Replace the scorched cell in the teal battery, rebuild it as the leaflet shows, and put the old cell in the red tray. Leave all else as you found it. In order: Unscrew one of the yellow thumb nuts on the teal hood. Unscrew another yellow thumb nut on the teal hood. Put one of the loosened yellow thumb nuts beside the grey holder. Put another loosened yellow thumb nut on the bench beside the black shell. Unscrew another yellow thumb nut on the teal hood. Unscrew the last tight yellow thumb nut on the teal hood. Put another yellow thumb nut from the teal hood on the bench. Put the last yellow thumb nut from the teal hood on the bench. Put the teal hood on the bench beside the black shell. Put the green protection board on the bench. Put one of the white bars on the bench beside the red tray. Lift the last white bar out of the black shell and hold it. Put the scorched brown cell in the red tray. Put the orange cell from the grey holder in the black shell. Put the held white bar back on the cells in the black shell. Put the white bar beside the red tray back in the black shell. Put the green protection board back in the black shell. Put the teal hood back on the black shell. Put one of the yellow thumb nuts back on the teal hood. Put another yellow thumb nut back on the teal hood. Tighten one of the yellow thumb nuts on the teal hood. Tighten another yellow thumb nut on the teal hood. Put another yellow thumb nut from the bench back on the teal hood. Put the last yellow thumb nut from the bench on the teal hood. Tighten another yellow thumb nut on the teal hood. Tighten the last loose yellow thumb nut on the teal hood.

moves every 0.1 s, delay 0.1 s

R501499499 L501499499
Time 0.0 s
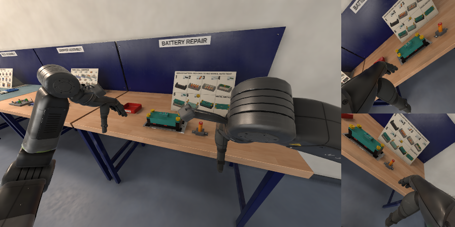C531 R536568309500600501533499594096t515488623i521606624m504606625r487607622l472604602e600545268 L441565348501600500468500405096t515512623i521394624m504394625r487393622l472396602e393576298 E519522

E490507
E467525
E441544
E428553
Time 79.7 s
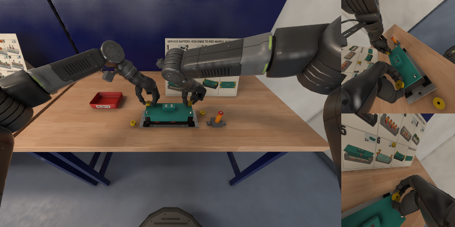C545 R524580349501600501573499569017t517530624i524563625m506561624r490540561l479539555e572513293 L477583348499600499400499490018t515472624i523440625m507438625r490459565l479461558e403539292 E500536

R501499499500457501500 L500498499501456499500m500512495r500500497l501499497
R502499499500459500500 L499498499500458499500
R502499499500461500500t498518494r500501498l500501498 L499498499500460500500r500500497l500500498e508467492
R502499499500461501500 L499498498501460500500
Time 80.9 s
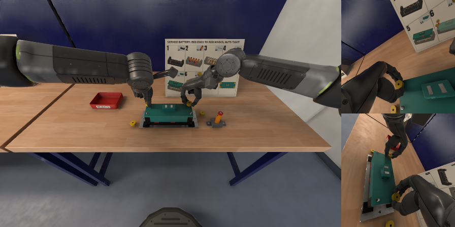C545 R522580350500600501414499550017t516530624i525562626m506561625r490542556l478542551e603534287 L477583350501600501538501407017t515471623i523440625m507437626r490458557l478459552e416514290 E500536

R502500500499449500500 L500498497499449500500e547502514
R501500500499444500500 L500498497499444500500
R501500499499443500500 L501498497499443501500e550509511
R501500499499444500500i497487495 L501498497500443501500
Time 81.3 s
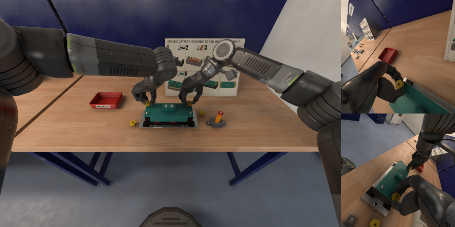C545 R522580349499600501402499480017t516531624i525563626m506562625r490543556l478542551e592542296 L476582350501600502590500456017t516471624i523440625m507437625r490457556l478458551e434515295 E500536

R501500499499445499500e427496518 L502498497500445501500
R501500498499453499500 L502498497499453500500
R501500498499474499500 L502498497499474500500e519512503
R502500498499492499500 L503498497500492500500
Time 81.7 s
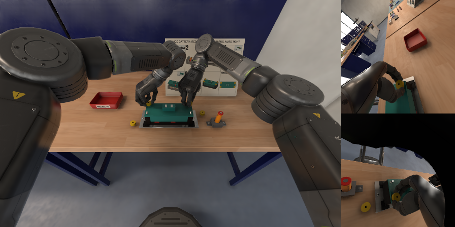C545 R522580349499600500444499417017t515531623i524563625m506562625r490543556l478542551e567542303 L476582349499600501595501532017t516471624i523440625m507437625r490457556l478458551e450522299 E500536

hold
L503498498
Rt500510497i498492498m500494498 Lt500489497i499507498m499508497
R501499498t500502500i500499500m500499500 Lt500498500i500501500m500501500
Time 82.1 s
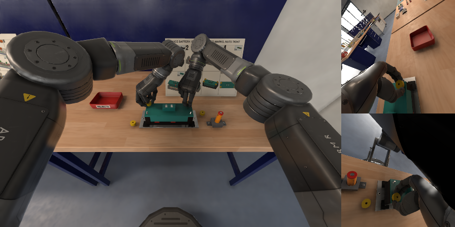C545 R522580348499600500450499413017t515531623i524563625m506562625r490543556l478542551e563541303 L476582349499600501592501539017t516471624i524440625m507438625r490457556l478458551e451522299 E500536

Rt500499500i500501500m500501500 L503499497t500501500i500499500m500499500
Rt500499500i500501500m500502500 Lt500502500i500499500m500499500
R502499498499509500500t500498500i500502500m500502500e508498499 L502499498500508500500i499499499m500499499
R502500498500530500500t500498500i500502500m500502500 L502499498499530500500t500503500i499498500m500498500
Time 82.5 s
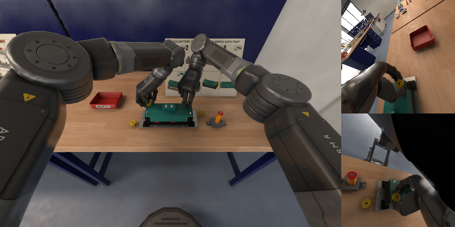C545 R522580348499600500449499414021t515529624i524565626m505564625r490543556l478542551e563541303 L476582349499600501593501537022t516473624i524437626m507435626r490457556l478458551e451522299 E500536

R502499498500548500500t500494500i500507500m500507500r500499502l500499502 L501499498499548500500t499506500i499492499m500493499r500501502l500501502
R501499498500556501500i499507499m501507499r500499504l501498503e566500482 L501498499500556500500t499504501i500491500m500493500r500501504l500501503e467478489
R500498498500558501500i499504499m501506499r500497505l501498506 L501498499500557500500i500492499r501503505l501502506
R499498497499558501500m501502500r500499506l500499504 L499498499500556500500i500498500m499499500r500501506l500501504
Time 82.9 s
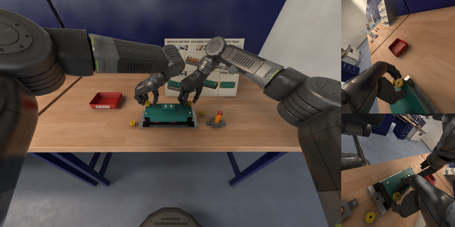C545 R522580349500600500406500465033t515524624i524571625m506571625r490542559l478540553e583541299 L476582350499600501595501470034t515478624i523429625m507429625r490459559l478459553e441515296 E500536

R498498498500556501500m500499501e541483475 L498499498500554499500i500501500e454492487
R498498498500550501500r500500504l500500502e526472478 L498499499500549499500r500500504l500500502
R499497498500547502500 L499499499500546500500
R499498499500544501500t500500501r500500502 L499499499500543500500r500500502l501500502
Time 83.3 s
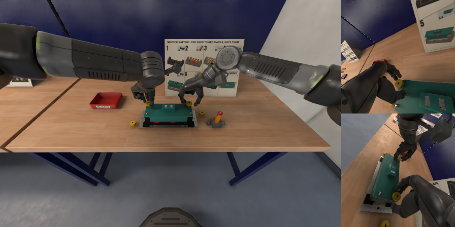C545 R523580350500600500409500541034t515523624i523572625m506572626r490540564l478540557e601534289 L477583350500600501547501412034t515478625i523428625m506428625r490460564l478460557e423511291 E500536

R499499500501541501500l500500501e496466489 L499499500500540500500e463511489
R498499499501540500500 L499500500500539500500r500500501
R499498499500541500500l500500501 L499500499500540499500l500501501
R499498499500542500500e481484504 L498499499500541499500e471520492
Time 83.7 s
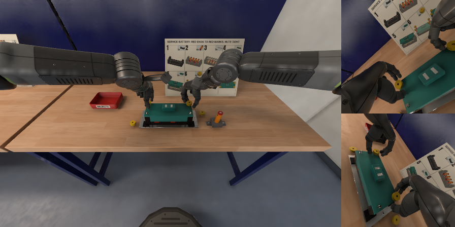C545 R523580350500600501447499585034t515523625i523572625m506571626r490541566l478540559e601520284 L478582349500600501489501401034t515478625i523428625m506428625r490460566l478460559e408515287 E500536

R500499500500542500500e480495510 L498498499500541500500
R500499500500542500500l501499501 L499499500499541500500
R500499500500542500500 L500499500499540499500l501500500
R499499499500541500500e462487510 L500500500500540499500
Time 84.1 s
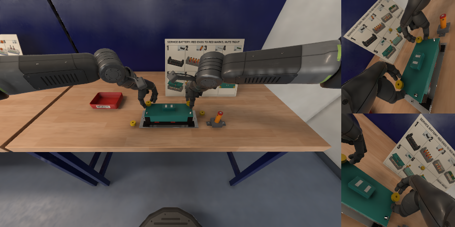C545 R524580350500600501506499600034t515523625i523572625m506571626r490541566l479539560e592515287 L477582349500600500435500424034t515478625i523428625m506428625r490460566l478461559e398524284 E500536

R499500498500542500500 L499499500500542500500
R500499499500544500500 L500499499500544500500
R501499499499548500500 L501499499500548500500
R501499499499553500500e457515517 L501500499500553500500
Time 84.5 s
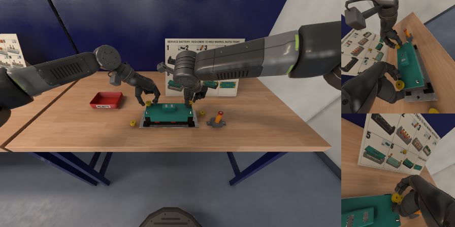C545 R525580350500600502564499577034t515523625i523572625m506571626r490541566l479539560e577511291 L477582348500600499403500476034t515478625i523428625m506428625r490460566l479461559e399536289 E500536

R500500498499556500500e454516515 L501499499500557500500
R500501498499557500500 L502499499500558501500
R500499498500557500500 L502498498500557501500
R500500498499556500500e463527510 L502500497500556501500e571497519
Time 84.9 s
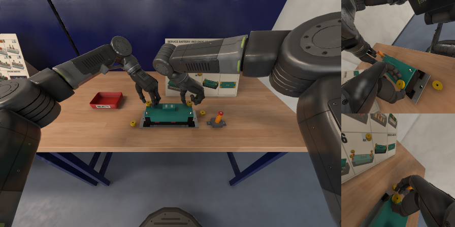C545 R525580348501600501600499507034t515523625i523572625m506571626r490541566l479539560e559516296 L477582348500600499416501555034t515478625i523428625m506428625r490460566l479461559e417542299 E500536

R500499498499540500500 L501499497500541501500
R500499498500518500500 L501497498500519502500
hold
hold
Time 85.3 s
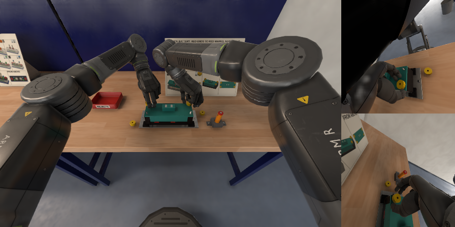C545 R524580348501600500592499460034t515523625i523572625m506571626r490541566l479539560e549524299 L477582348500600498451501587034t515478625i523428625m506428625r490460566l479461559e436541304 E500536

hold
hold
hold
R501499500 L500500499
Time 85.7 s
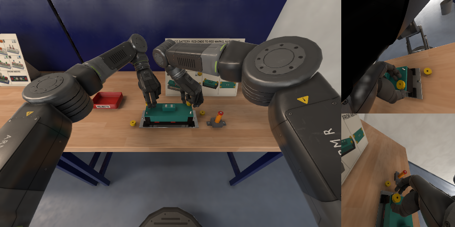C545 R524580348501600500592499461034t515523625i523572625m506571626r490541566l479539560e549524299 L477582348499600499450501587034t515478625i523428625m506428625r490460566l479461559e437541304 E500536

hold
hold
L500499499
hold
Rt500505500i500498501m500496500 Lt500495500i500503500m500504500
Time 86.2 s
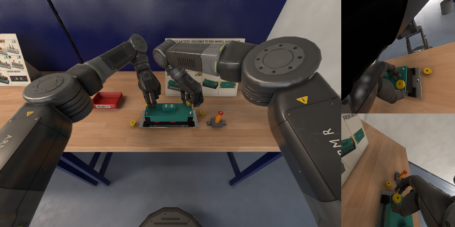C545 R524580348501600500592499461034t515523625i523572625m506571626r490541566l479539560e549524299 L477582348499600499450501587034t515478625i523428625m506428625r490460566l479461559e437541304 E500536

Rt500506500i500497501m500494500 Lt500494500i500504500m500505500
Rt500506500i500496501 Lt500494500i500504500m500505500
R500499499t500506500i500494500m500494500 Lt500495500i500504500m500505500
Rt500500499i500493500m500494500 Lt500500499i500504500m500505500
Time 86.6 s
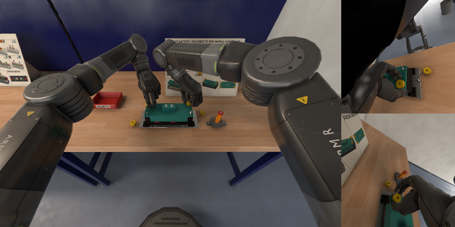C545 R524580348501600500592499461026t515527625i523569626m506566626r490541566l479539560e549524299 L476582348499600499450501587026t515473625i523432625m506433625r490460566l479461559e437541304 E500536

Ri500493499m500497499 Li500504500m500505500
Ri500493499m500500499 Li500504500m500505500
Rt500501500i500497500m500498499 L500499499i500504500m500505500
R501499498500493500500t501510498i499496499m500494498r500500499l500500499 L499499499501493500500i500504500m500500499
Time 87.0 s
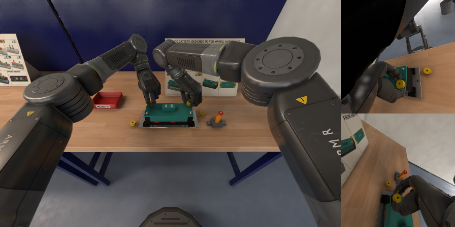C545 R524580348501600500592499461021t515526624i524562626m506564626r490541566l479539560e548524299 L476582348499600499450501587022t515474624i524436625m506438626r490460566l479461559e437541304 E500536

R500499499500473500500t502515496i499495498m500492497r500500497l500500497 L499499499501472500500t500495499i500502499m500503498
R500499499500453500500t501515496i499494498m500493498l501500497 L499499499500453500500t501487497i499505498m500506497r500500497l500499498e443502487
R500498498500444500500t501517496i499494498m500493498r500500497 L499499499500444499500t502480494i498509497m500510496l500500497
R501498498500443500500t500518495i499493498m500492497r500500497l501501497 L499499498500442499500t503480494i498510497m500511496r500500497l501500497e438497476
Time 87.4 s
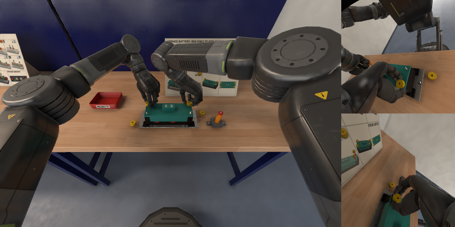C545 R524580348501600500600499496018t516528624i524560625m506562625r490540563l479539558e554519297 L477583348499600499423500564019t514472624i524438625m506439625r490460566l479461559e424542302 E500536

R502499498500444500500t500520494i499491497m499491496 L500499498500442499500r500500497l501500498
R502499498500445501500t499521493m499490496r500500497 L500498498501444499500r500500497l501499498e457485473
R502498499500449501500r500500497l500500498 L500498498501448499500m499511495l500500498e469477475
R503498499500454500500l500500498 L500499498500453499500t504481494r500500497l500500498
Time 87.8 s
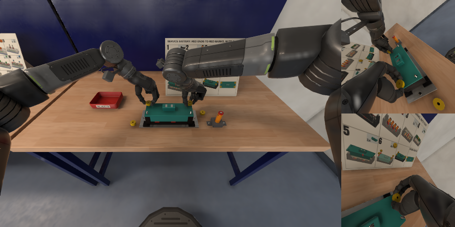C545 R524580349501600501571499571017t517529624i524561625m506561625r490540561l479540555e573513293 L477582348500600499401499487017t514471624i524438625m507439625r490460562l479460556e402538291 E500536

R503499499500458500500r500501497l500500498e524505494 L501499498500456499500e493469485
R503499499500460501500e536511490 L501499498500459500500t505481494r500499497l500499498
R503499499501461501500 L502499498501460500500
R503499500500460501500t498520493r499501499l500501499 L502499498500459500500
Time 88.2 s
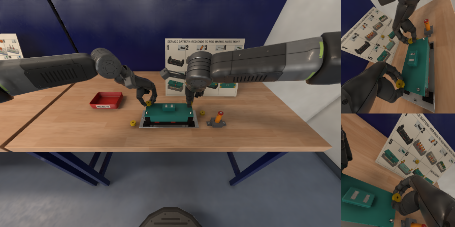C545 R524580350501600501514499599017t517529624i525561625m506562625r491541557l479540552e589515288 L477582349501600499429500430017t514471623i524438625m506439625r490460559l479460553e398525284 E500536

R503499500500459501500 L501499498500458500500r499499498l500499499e517483504
R503499500500458501500 L501499498500458500500e520494511
R503499500500459501500t497519493i497490496r500501499l500501499 L502499498501458500500
R503499500499460501500 L502499498501459500500r500498499l500499499
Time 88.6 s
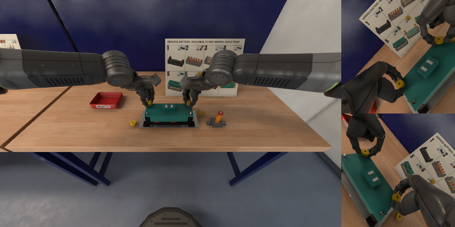C545 R523580350500600501455499589017t517530624i525561626m506562625r490542557l479541552e601523285 L477583349501600500481500402017t515471624i524438625m506440625r490459557l478459552e403518285 E500536

R503499501499460501500 L502499498500459501500
R503499501500458500500 L502499499500457501500e541489513
R503498501500457500500 L502499499500456500500
R503498501499453500500 L502499499500452500500e546498514
